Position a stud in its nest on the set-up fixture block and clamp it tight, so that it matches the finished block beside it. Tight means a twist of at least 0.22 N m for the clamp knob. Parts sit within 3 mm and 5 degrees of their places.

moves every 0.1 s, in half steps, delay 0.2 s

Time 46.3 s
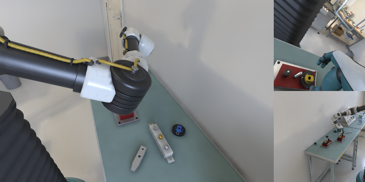C538 R480604395500600501400500496059t515509624i524583625m506583626r490541562l478540556e493547322

R497498501l500500501
hold
Rr500500501 B497501496
B487502483
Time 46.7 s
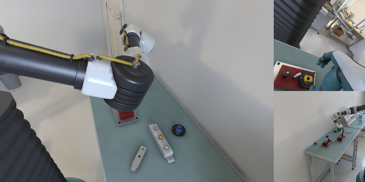C538 R480603395500600501400500496058t515510624i524583625m507583626r490540565l479539559e493547322

B472505466
B459508450
B451511439
B446512433
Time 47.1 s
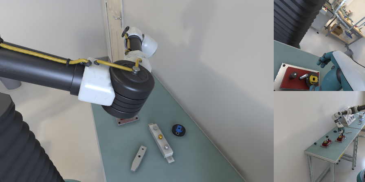C538 R484604382500600500400499502058t515510624i524583625m507583626r490540566l478539559e492545300

B447512434
B452510440
B462508451
B475505467
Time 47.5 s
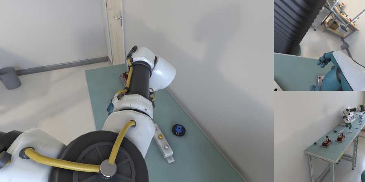C538 R489603334500600502402500521058t515510624i524583625m507583626r490540566l478539559e482547257

B489503486
hold
hold
hold
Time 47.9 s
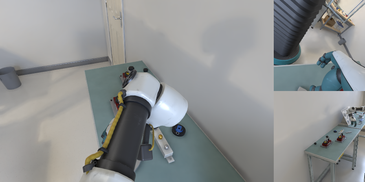C538 R489603316500600502404500529058t515510624i524583625m507583626r490540566l478539559e476549245

hold
hold
hold
hold
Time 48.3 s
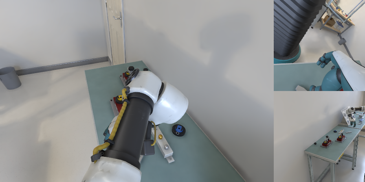C538 R489603318500600501404500529058t515510624i524583625m507583626r490540566l478539559e477547244

hold
hold
R503492507500516500500t500506500i500495500m500495500
R509486511500532500500
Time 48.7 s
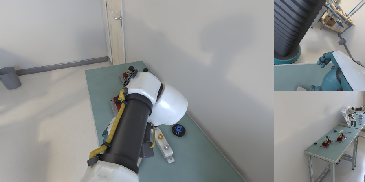C538 R489603317500600501404500529058t515510624i524583625m507583626r490540566l478539559e477547244

R516484513500540500500i500495500m500495500
R518488517500542500500t500504500i500495500m500495500
R519492518500542500500t500504500m500496500
R519492518500542500500t500501500i500499500m500499499
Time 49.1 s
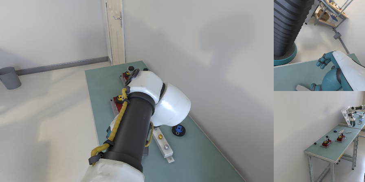C538 R492601319500600501412500547048t516516624i524578625m507578626r490540566l478539559e479539241

R519494518500542500500t500509499i499496500m500495499r500500498l500500499
R519496518498542499500t500503500i500498500m500497500r500500499l501500500
R518496517500542500500t500510498i499494499m500494499r500500498l501500498
R518496517501542498500t499497500i500501500m500502500r500500501l500500501
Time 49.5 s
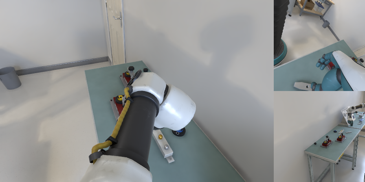C538 R496601323500600500429500570038t516521624i524574625m507574625r490540565l478539559e480532239

R519496518501540498500l500500501
R519498518500540500500
R520498516500542500500t500497501
R520500516499542497500
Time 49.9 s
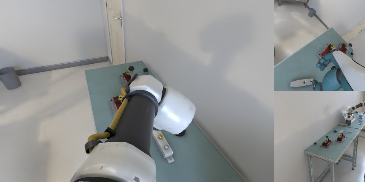C538 R500601326500600500451500587038t515521624i523574625m507574625r490540566l479539559e482523239

R517500514499536497500e506446521
R516500513500532500500
R516500513500532500500e499510497
R516500516500536500500e496546478
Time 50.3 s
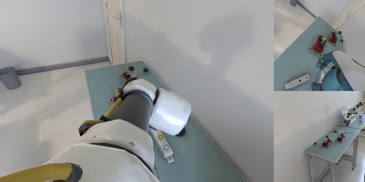C538 R504601329501600499476501597040t515519624i523574625m507574625r490540566l479539560e483513243

R517500514501540498500e493560474
R519498511501542498500e492564476
R519500511500542500500e481592471
R521502512500542500500e476616479
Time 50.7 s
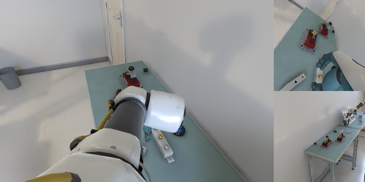C538 R508602332500600499500501600040t515519624i523574625m507574625r490540566l479539560e482522239

R522504514501542498500
R523502513499542497500
R521504512498542499500
R521504512500542500500
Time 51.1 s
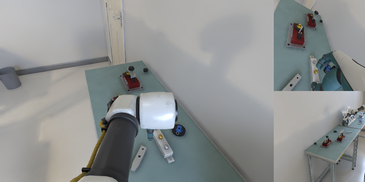C538 R513603334500600500528500596040t515519624i523574625m507574625r490540566l479539560e477543237

R521506512501540498500
R522506510499540497500
R522508507498542499500
R523508506498542499500
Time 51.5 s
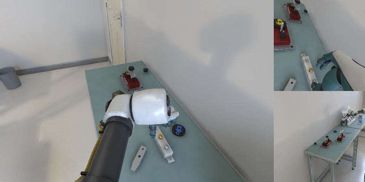C538 R518604336500600500554500584040t515519624i523574625m507574625r490540566l479539560e471558242

R521510504500542500500
R522510503500542500500
R520512499499542497500
R518514498499540497500
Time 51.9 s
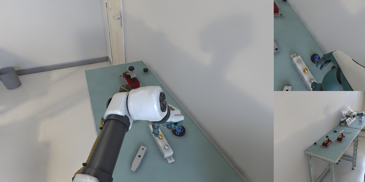C538 R523606337499600499575501566040t515519624i523574625m507574625r490540566l479539560e466568251

R516516494498540499500
R516516491500542500500
R511518488500542500500
R506518487499542497500
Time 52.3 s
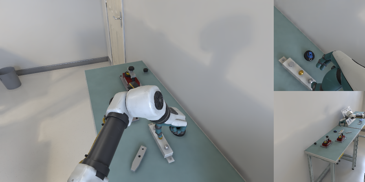C538 R527610336499600499590501543040t515519624i523574625m507574625r490540566l479539560e461574258

R502520489498538499500
R500522493498530499500
R499520497500520500500
R498512499
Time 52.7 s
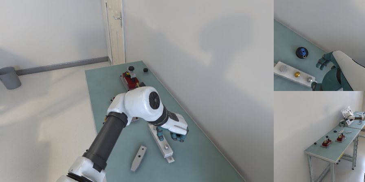C538 R528614334499600500599501517040t515519624i523574625m507574625r490540566l479539560e457578264

R498502499500504500500
hold
hold
R496510499t500503500i500498500m500499500
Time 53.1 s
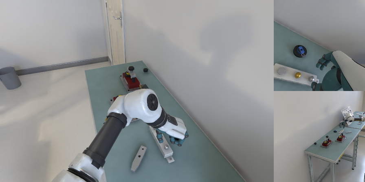C538 R528617334499600500600501510040t515519624i523574625m507574625r490540566l479539560e456579266

R495524497499500497500t500506500i500496500m500496500
R492532494i500496500
R492528494t500505500i500496500m500496500
R495522497t500504500i500496500m500496500
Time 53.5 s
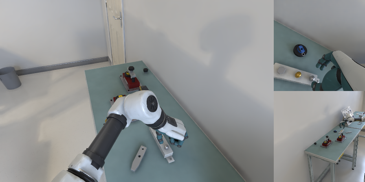C538 R528620333500600499600500510034t515523624i523571625m507572625r490540566l479539560e454580266

R497518498t500504500i500496500m500496500
R497512501t500504500i500496500m500496500
R497508501t500504500i500496500m500496500
Rt500504500i500496500m500496500
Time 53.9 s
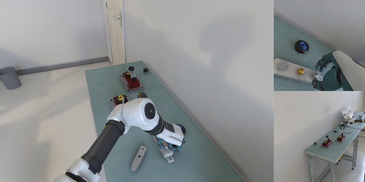C538 R528625333500600499600500510024t515528624i523567625m507567625r490540566l479539560e453581266

Rt500504500i500496500m500496500
Rt500499500i500496500m500496500
Rt500500499i500495500m500496500
Ri500495500m500496500
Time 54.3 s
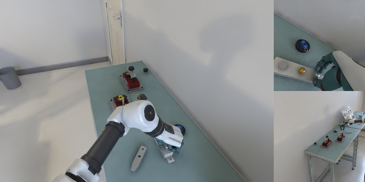C538 R528626333500600499600500510017t515531625i523562625m507563625r490540566l479539560e453582266

Ri500495500m500496500
Rt500499500i500495500m500496500
Ri500500499m500496501
Rm500496500
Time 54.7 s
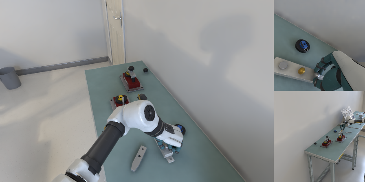C538 R528626333500600499600500510013t515530624i524557626m507558625r490540566l479539560e453582266

Rt500501500i500498500m499500500
Rt501506499i499495500m500499499r500500499l500500499
R496488499t501510498i499493499m500497498r500500497l500500497
R496470499m500496498l501500497
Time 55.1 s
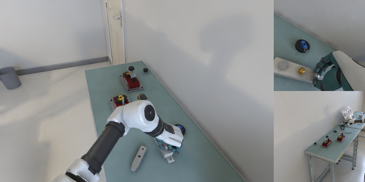C538 R528626333500600499600500510012t515529624i524557626m506556626r490540566l479539560e453582266

R492448509501496498500t500507498r500500497
R479432524500492500500r500500497l501501498
R462430547500488500500l501500498
R446436567500484500500r500500497l500500498
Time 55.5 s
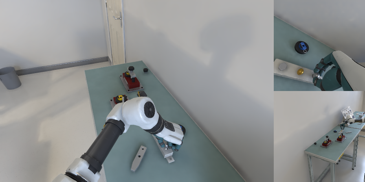C538 R527620334501600500599499511009t515531624i524555626m506555625r490540563l479539557e454580266

R435446579500480500500r500501497l500500498
R432452584499480502500
R431456586499480502500r500501498l500501498
R429462588500480500500
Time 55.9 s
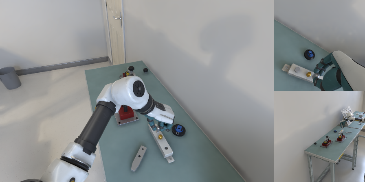C538 R517608347501600500597499522009t515531624i524555626m506555625r490541559l479540554e449582278

R429466588500480500500m500498499r500501498l500501498
R427472588500480500500
R427474588502480501500
R426482590502478501500
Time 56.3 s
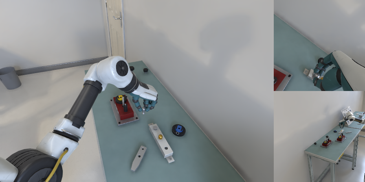C538 R504602364500600499594500535009t515531624i524555626m506555625r490542557l478541552e439582294

R428488586500480500500
R430496583500482500500
R437506573500484500500
R446518563502484501500
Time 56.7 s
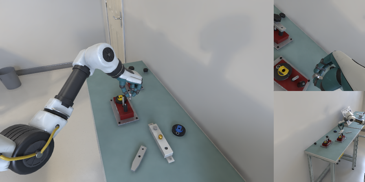C538 R490599382500600499588501548009t515531624i524555626m506555625r490542557l478541551e428579308

R459530547502486501500
R473538530501488498500
R486538514501492498500
R491534503
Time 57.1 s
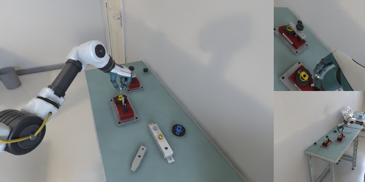C538 R481604394499600499583501556009t515531624i524555626m506555625r490542557l478541551e422577313

R496520499
R496508499
hold
hold
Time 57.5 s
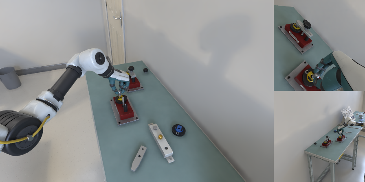C538 R480610395500600500581501558009t515531624i524555626m506555625r490542557l478541551e422578312

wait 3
R499496497
hold
R499496497t502507499r500501499l500501500
hold
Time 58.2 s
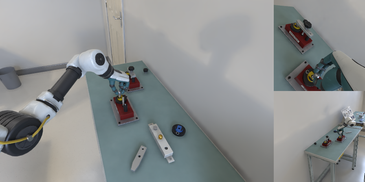C538 R480611395500600500581500558009t515531624i524555626m506555625r490542557l478541551e422578312

hold
R500494500502500501500
R503494502504500501500
R503496502504500501500
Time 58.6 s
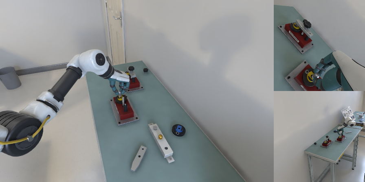C538 R480611395500600500581500558009t516531624i524555626m506555625r490543556l478542551e422578312

R500502500
R497506498
R497506498
R497508498
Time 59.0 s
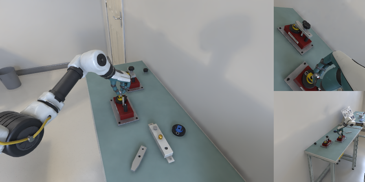C538 R481611396499600502581500558009t516531624i524555626m506555625r490543556l478542551e422578312

R498508499
R498510499
R498510499t500507498
R497510498
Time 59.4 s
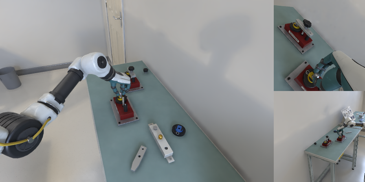C538 R481613396499600502581500558009t516531624i524555626m506555625r490543556l478542551e422579311

R497510498
hold
hold
Rt501508498i499494498
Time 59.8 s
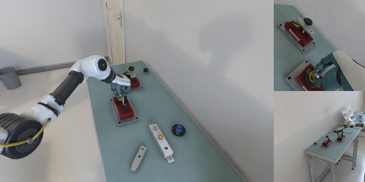C538 R481616396499600502581500558009t515531624i524555626m506555625r490543556l478542551e422579311

Rt501509497
Rt501510497i498493497m500497499
Rt500505499i499497499m500498500
Rt500499500i499500500m500499500
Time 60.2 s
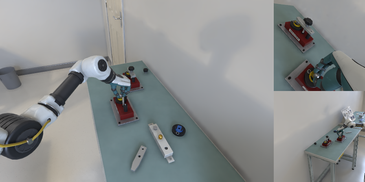C538 R481616396499600502581499558009t515531624i524555626m506555625r490543556l478542551e422579311

R497496498t500497500i500502500m500502500
Rt500496500i500505500m500505500
R498486499t500490500i501513500m500514500r500499502l500499501
R498468499t500485500i500525499m500521499r500498504l501498505
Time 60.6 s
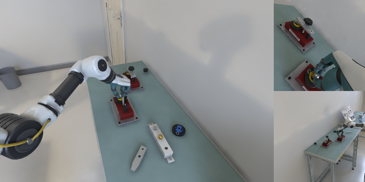C538 R481616396499600502581500558012t515529624i524556626m506556625r490543556l478542551e422579311

R500452493500492500500t500490500i499520499m500517500l500499503
R503448481500480500500i499510500r500499506l501499505
R509458465500470500500l501499504
R513468456500464500500r500500504
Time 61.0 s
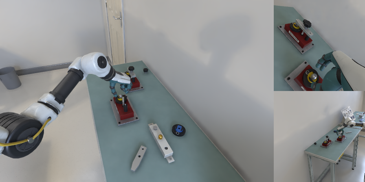C538 R481610395499600502579500561046t515516624i524578625m507576625r490541560l478540555e424579310

R513480451500460500500l500499502
R515486450500458500500r500500502
R515492450500458500500l500500501
R515494450499460502500
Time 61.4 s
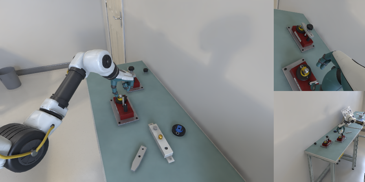C538 R484605387499600501562500578047t515516624i523578626m507578625r490541564l479539559e431583301

R513494448499460502500
R513496448500460500500
R513498448500460500500
R515500450502460501500
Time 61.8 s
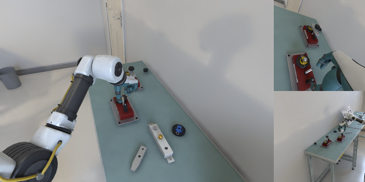C538 R487604377499600500538500592047t515516624i523578626m507578625r490541566l479539560e442584288

R516500448502458501500
R516502448500458500500
R513502448499460502500
R515504450499460502500
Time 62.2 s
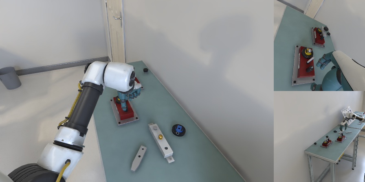C538 R490605367499600500511500599047t515516624i523578626m507578625r490541566l479539560e453580274

R515506450500460500500
R515506450500460500500
R512506450500460500500
R515506450502460501500
